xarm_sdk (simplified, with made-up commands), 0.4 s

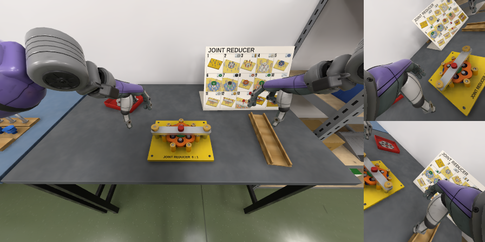R 470 -254 170, 0 0 -100, 96 28 0, 80, tips 15 -1 124, 24 94 125, 7 94 125, -10 40 66. L 475 139 154, 1 -1 -100, -93 38 -1, 79, tips 15 1 124, 24 -94 125, 6 -94 126, -10 -40 66. Base. Head 0 45. Camera 181 0 418, 71 0 -71, 0 -100 0
right.set_servo_cartesian([469.8, -254.0, 169.9, 179.7, -0.1, 106.4])
right.set_gripper_position(709)
right.move_thumb(15.1, -0.7, 124.4)
right.move_index(23.6, 94.3, 125.2)
right.move_middle(6.6, 94.4, 125.1)
right.move_ring(-9.7, 40.1, 65.7)
left.set_servo_cartesian([475.0, 138.8, 154.3, -179.6, -0.2, -112.1])
left.set_gripper_position(704)
left.move_thumb(14.5, 0.6, 124.3)
left.move_index(23.6, -94.0, 125.4)
left.move_middle(6.0, -93.7, 125.6)
left.move_ring(-9.8, -40.1, 65.7)
base.move(0.0, 0.0, 0.0)
head.move(0.0, 45.0)

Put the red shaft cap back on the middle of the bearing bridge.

right.set_servo_cartesian([468.1, -254.9, 172.0, 180.3, 0.1, 105.1])
right.move_thumb(14.9, -0.3, 124.4)
right.move_index(23.8, 94.1, 125.4)
right.move_middle(6.5, 94.3, 125.1)
right.move_ring(-9.7, 40.1, 65.8)
left.set_servo_cartesian([469.0, 238.7, 168.9, -180.0, -0.2, -106.3])
left.set_gripper_position(702)
left.move_thumb(14.6, 0.2, 124.3)
left.move_index(23.5, -93.7, 125.2)
left.move_middle(6.0, -93.9, 125.6)
left.move_ring(-9.8, -40.6, 66.0)
head.move(0.1, 44.9)
